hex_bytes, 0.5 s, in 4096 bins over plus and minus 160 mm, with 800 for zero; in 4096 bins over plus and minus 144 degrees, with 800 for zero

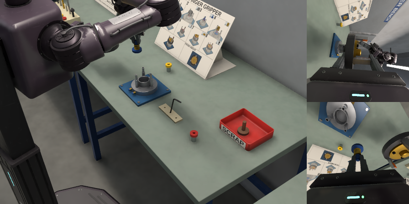R -107 762 1371, 12 91 40, -95 -1 30, 12. L -296 789 1462, 91 0 -41, 0 -100 1, 68. Base. Camera 963, -3 63 78, 100 4 0

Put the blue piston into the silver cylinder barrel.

800800800800800800FFF800800800800800800BF286E76A7E4
